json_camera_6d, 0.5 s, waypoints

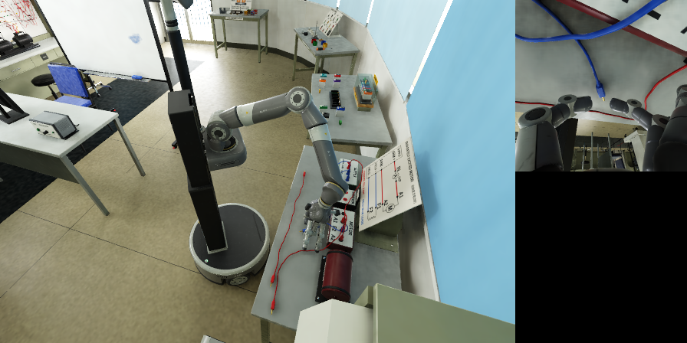R 236 269 1186, -31 72 62, -4 65 -76, 27, tips 0 -26 158, 30 124 157, 0 24 160, -30 125 157. Base. Camera 1062, -3 -71 -70
{"arm": {"position": [0.236, 0.269, 1.186], "rotation": [0.951, 0.256, 0.173, -0.035, 0.647, -0.762], "gripper": 0.027, "thumb": [0.000, -0.026, 0.158], "index": [0.030, 0.124, 0.157], "middle": [0.000, 0.024, 0.160], "ring": [-0.030, 0.125, 0.157]}, "base": [0.000, 0.000, 0.000]}

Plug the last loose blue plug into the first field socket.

{"arm": {"position": [0.240, 0.291, 1.206], "rotation": [0.951, 0.256, 0.172, -0.036, 0.647, -0.762], "gripper": 0.027, "thumb": [0.000, -0.026, 0.158], "index": [0.030, 0.124, 0.157], "middle": [0.000, 0.024, 0.160], "ring": [-0.030, 0.125, 0.157]}, "base": [0.000, 0.000, 0.000]}
